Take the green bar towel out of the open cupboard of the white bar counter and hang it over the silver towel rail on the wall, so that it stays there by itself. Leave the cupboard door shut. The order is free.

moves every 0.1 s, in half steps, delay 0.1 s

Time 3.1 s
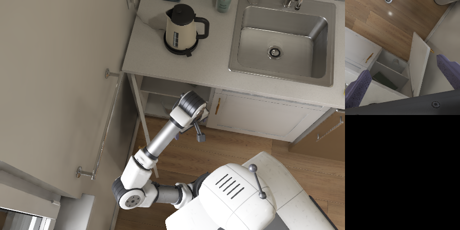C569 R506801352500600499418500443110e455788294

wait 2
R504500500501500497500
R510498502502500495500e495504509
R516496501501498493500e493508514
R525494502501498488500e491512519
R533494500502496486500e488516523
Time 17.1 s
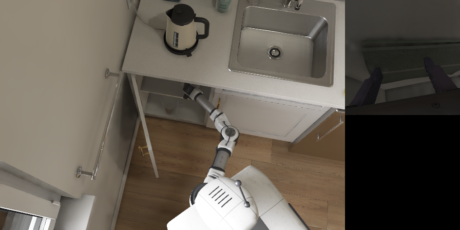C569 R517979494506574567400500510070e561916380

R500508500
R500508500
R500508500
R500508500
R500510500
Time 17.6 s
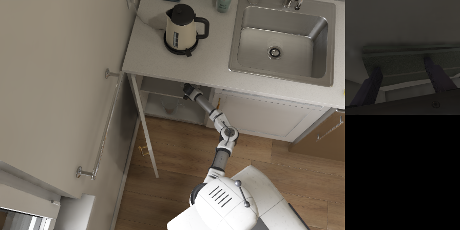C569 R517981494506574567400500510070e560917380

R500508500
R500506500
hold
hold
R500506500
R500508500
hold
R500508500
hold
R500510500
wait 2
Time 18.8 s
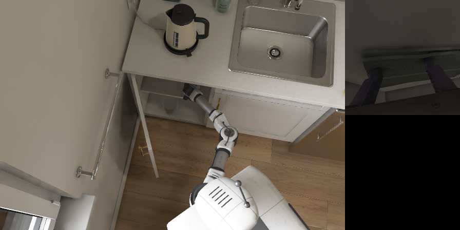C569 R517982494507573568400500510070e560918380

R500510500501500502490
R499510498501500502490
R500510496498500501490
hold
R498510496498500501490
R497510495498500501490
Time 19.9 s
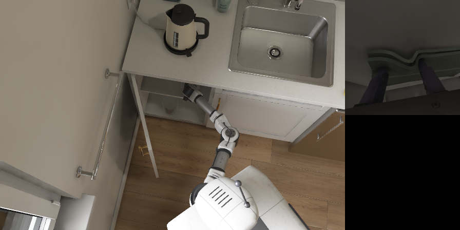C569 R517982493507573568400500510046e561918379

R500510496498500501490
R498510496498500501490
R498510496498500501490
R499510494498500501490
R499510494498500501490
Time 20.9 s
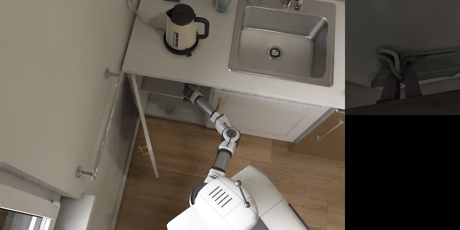C569 R517982491507573568400500510009e563917379

R480442461
R469442437502498499500
R458456418
R450468406502498499500e535496480
R449472403504498500500e527500483
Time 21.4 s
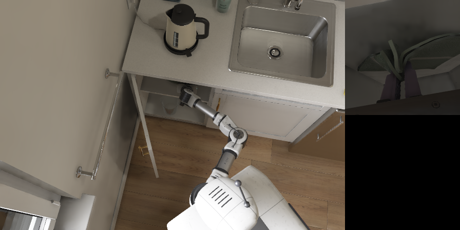C569 R510970478506572569400500509009e571911376

R448474401504498500500e524500485
R448474401504496500500
R448474401504496498500
R446472402504496498500
R447464403504496500500
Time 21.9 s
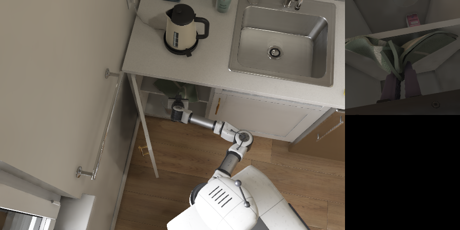C569 R497963453504569572400499506009e576911372

R451454408504492500500e497490503
R455436415507488501500e499484503
R460422426509484500500e505470502
R466406441510480502500e510460498
R474396453508476503500e522450490
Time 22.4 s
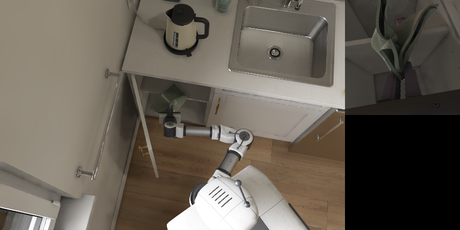C569 R485948430498565576400499498009e576906373

R481388467510474502500e528446485
R487386475510472502500
R486382480510472502500
R489382481510472502500e530456473
R489384481511472504500e529464471
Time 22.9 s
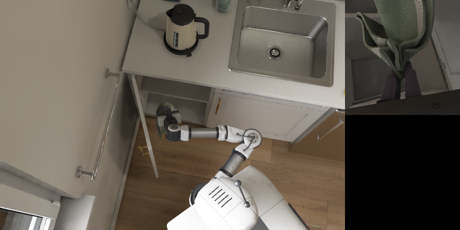C569 R481920421480559578403498477009e583892369

R491384480511472504500e531468471
R491384480511472504500e525472473
R489384481510472502500e520472477
R489388481510472502500e514478483
R491396480508474503500e509482487
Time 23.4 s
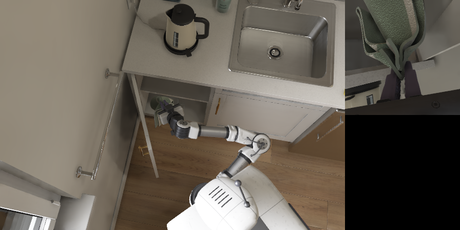C569 R478889416460551576411498454009e589883362

R493422485506480504500e507488490
R496450491505488502500
R498476496503494501500
R499490498
hold
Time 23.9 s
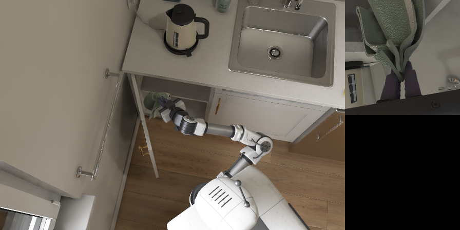C569 R477872413448547571419499442009e590879360

hold
hold
hold
hold
hold
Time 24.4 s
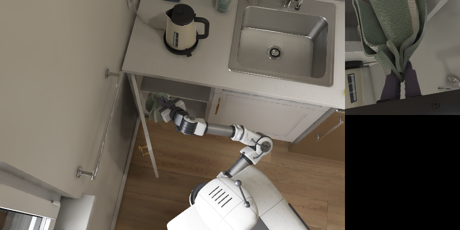C569 R477871413448547571419499442009e590879360

hold
hold
hold
hold
R500500500502496499500
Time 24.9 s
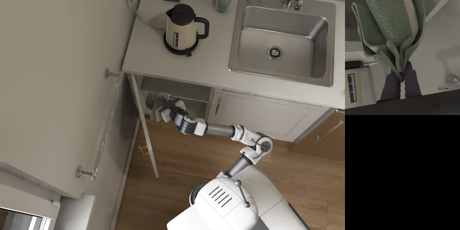C569 R477871413448547571419499442009e590879360

hold
R500500500500498500500
hold
hold
hold
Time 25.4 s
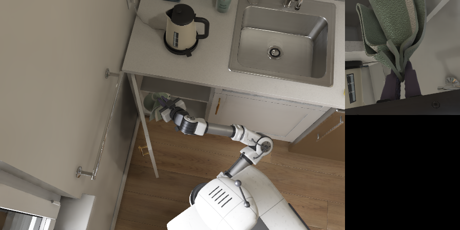C569 R477872413448547571419500441009e590879360

hold
hold
hold
hold
hold
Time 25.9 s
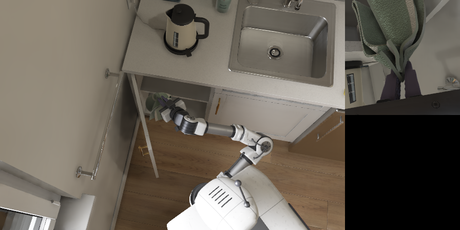C569 R477872413448547571419500441009e590879360

hold
hold
hold
hold
hold
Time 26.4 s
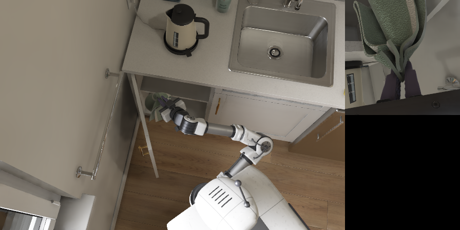C569 R477872413448547571419500441009e590879360

hold
hold
hold
hold
hold
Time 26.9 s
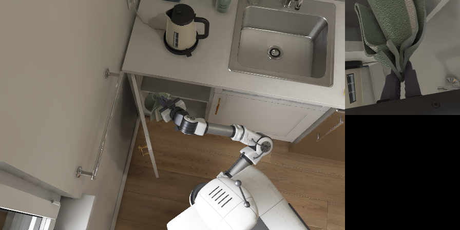C569 R477872413448547571419500441009e590879360

hold
R496482491502496504500
R491460480505492506500
R487430466506484508500
R484410455508480512500
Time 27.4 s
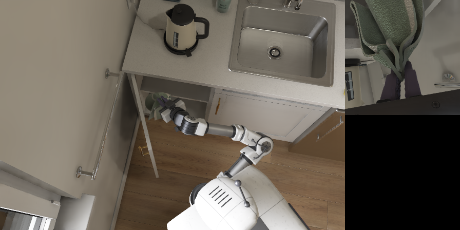C569 R476868411445545571421499439009e590879360

R483398448508478514500
R482394447510478513500
R481392445510476513500
R481392445511476515500
R482394447509478516500
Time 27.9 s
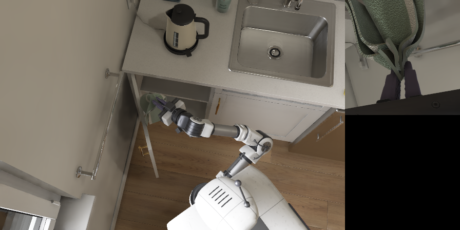C569 R472845400431535563432496427009e587873361

R483396448509478516500
R482394447509478516500
R482394447509478516500
R483394444510476513500
R483394444510476513500
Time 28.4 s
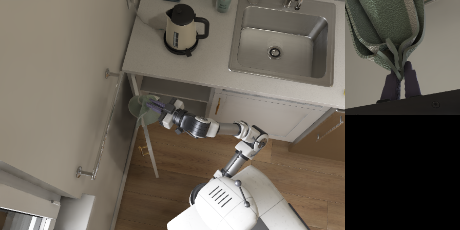C569 R467814384415519549449495414008e581866364

R483392444509478516500
R483394444509478516500
R479396446511478515500
R470400450511478515500
R451414456508482512500
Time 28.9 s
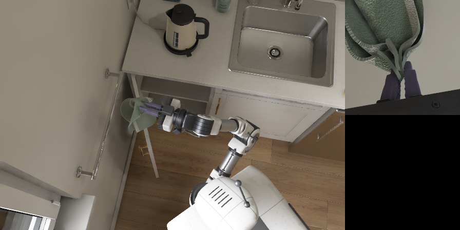C569 R462787370406505533467498406008e569856367

R434430466505486511500
R420452479503490507500e421466514
R412472490504494505500e397484530
R407486499e382498536
R406494501501498502500e387502528
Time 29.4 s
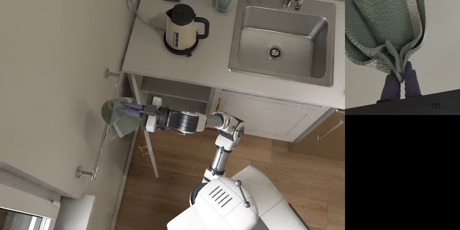C569 R444770363403497522478500403008e550846370

R409494502e393502516
R409496502e394504509
R409500502500500500500e402502503
R414510504499500498500e427500498
R437538502499500494500e464508503
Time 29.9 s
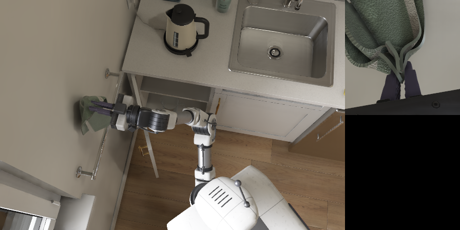C569 R420769363402497522478500402008e522846374

R465566501498500490500e492522512
R486582502497498488500e510534522
R495586503498498486500e515536524
R498588501498498486500e516534521
R499588498497498484500e515534519
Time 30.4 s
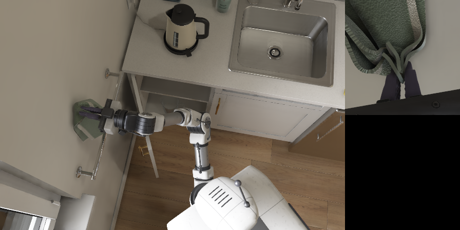C569 R410785364403505522478500403008e519852377

R500590500497498484500e517534518
R500590500497498484500e516532517
R498590501495500485500e514534516
R498588501496500486500e513532514
R500584500498498486500e513532514
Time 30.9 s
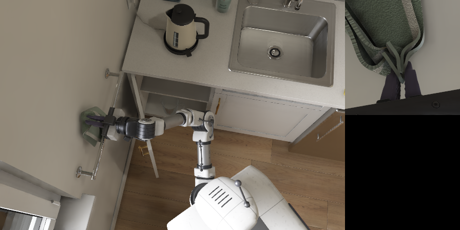C569 R411809364404519522478500403008e524861382

R501578502498498486500e512530512
R501558502498498490500e508520507
R500538500499500494500e504514505
R501516497
hold
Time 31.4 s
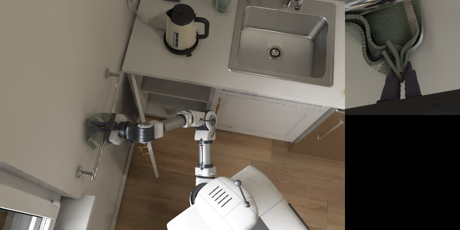C569 R411825364406528521478500402008e527867384

hold
hold
hold
hold
hold
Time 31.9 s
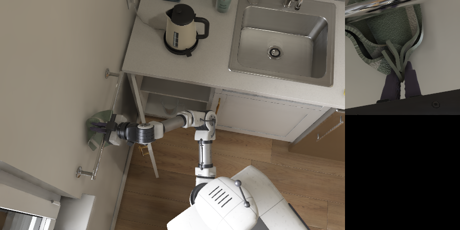C569 R411827364407529522477501403008e526867384

hold
hold
hold
hold
hold
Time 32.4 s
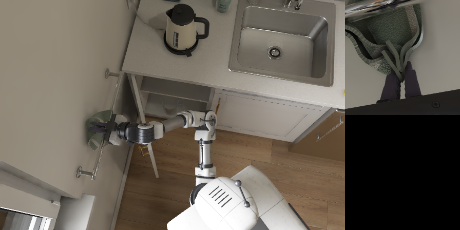C569 R411827364407529522477501403008e526867384

hold
hold
hold
hold
hold
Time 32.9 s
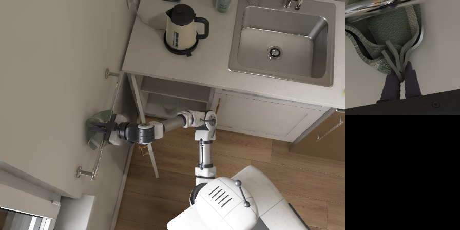C569 R411827364407529522477501403008e526867384

hold
hold
hold
hold
R509500500
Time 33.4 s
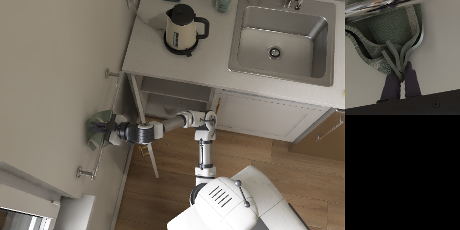C569 R411827364407529522477501403008e526867384

R522502496
R540502495
R553502491499500498500
R559506490
R559508490
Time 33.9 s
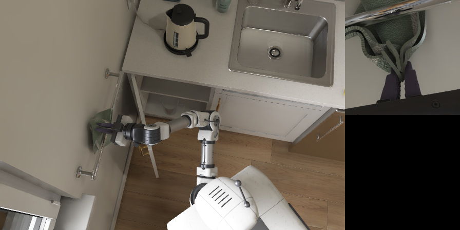C569 R418827363407529522477500403008e532869384

R556518492499498498500
R553528491
R549536491499500498500
R544542491498500496500e532536503
R538548491e527538501
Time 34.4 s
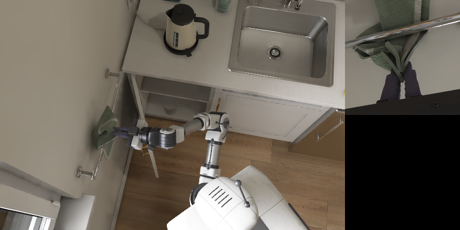C569 R431831360407530522477500403008e543875385

R531552495500498496500e527540501
R522556496499498494500e524538500
R516554497e522536499
R512542497498500496500e513530500
R508526498
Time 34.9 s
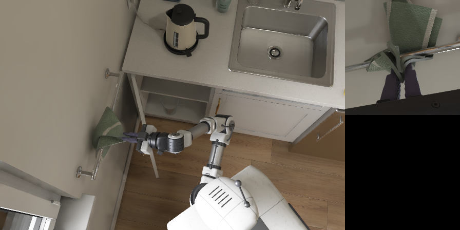C569 R440846359408533521477500403008e550885385

hold
hold
R500500500
hold
hold
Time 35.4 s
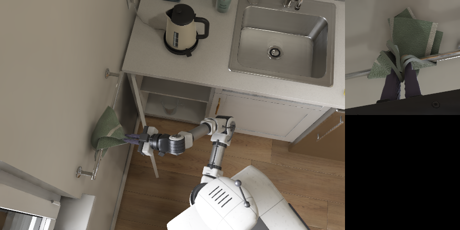C569 R441849359409534521477500403008e551888385

hold
hold
hold
hold
hold
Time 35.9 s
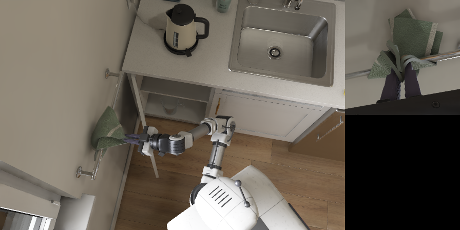C569 R441849359409534521477500403008e551888385

hold
hold
hold
hold
hold
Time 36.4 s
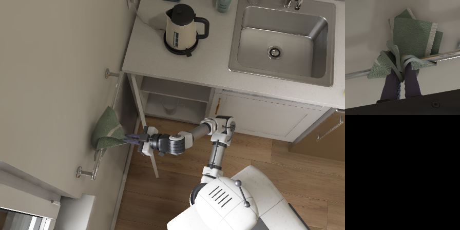C569 R441849359409534521477500403008e551888385

R500500500500500500540
R500500500500500500540
R500500500499500498540
R500500500499500498540
R500500500500500500540
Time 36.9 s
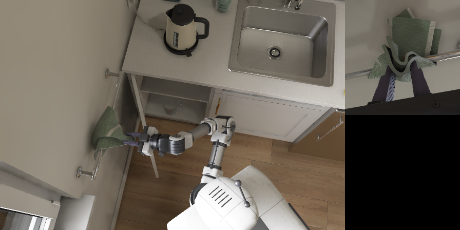C569 R441849359409535522477500403032e551887385

R500500500500500500539
hold
hold
hold
hold
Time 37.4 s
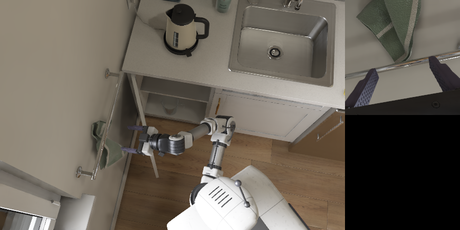C569 R441849359409535522477500403085e551887385

hold
hold
hold
hold
hold
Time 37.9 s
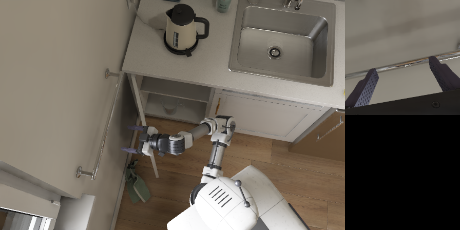C569 R441849359409535522477500403085e551887385

hold
hold
hold
hold
hold
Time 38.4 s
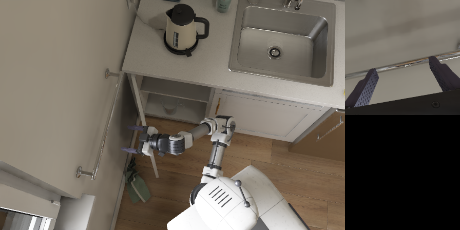C569 R441849359409535522477500403085e551887385

hold
hold
hold
hold
hold
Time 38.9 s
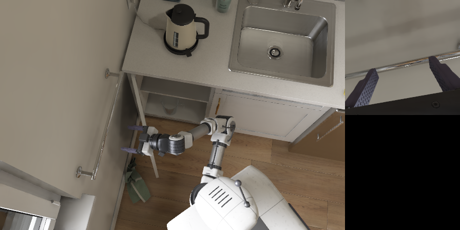C569 R441849359409535522477500403085e551887385

hold
hold
R503512505499500494460
R505526511496502486460
R508544518492504477460
R511560524490506469500
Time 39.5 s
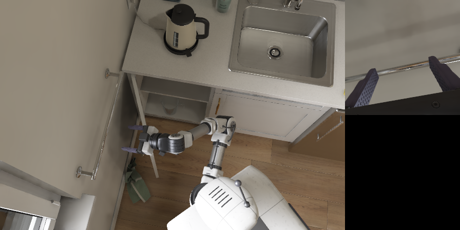C569 R442852360411539522476499403085e552887385

R513568529490508465500
R513568529490508463460
R515568528487508462460
R516568530487508462460
R516568530490508463460
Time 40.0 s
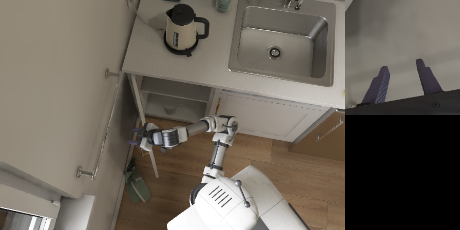C569 R445868366428566522470498405045e553883384

R517568527490506463469
R516568526488506464500
R512568525489506466500
R502566519493506475500
R492564512496504486500e484520508
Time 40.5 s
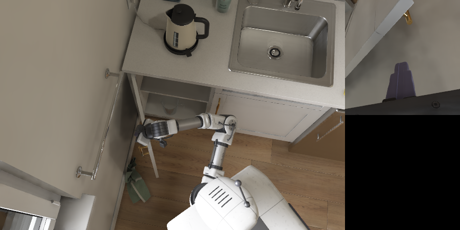C569 R449886374455587517464499407000e551880384

R486560508
R485556505
R486554504
R497552508500504500500
R535536515500512500500
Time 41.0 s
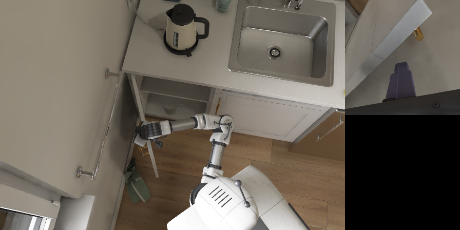C569 R446902376460590516462500407000e549887385

R578514521501522502500
R599500529502528504500
R602500535503530505500
R598502541504532505500
R598500545504534505500
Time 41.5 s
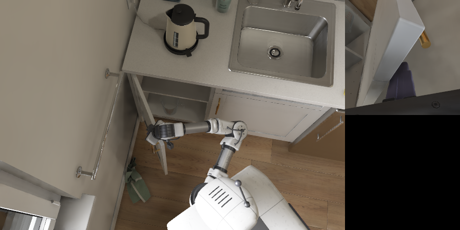C569 R464907382462589524446500416000e568893379

R596500551504534505500
R592500557505534506500e568530447
R588500563507534506500e556528450
R584500569509534505500e549526453
R580498573509536505500
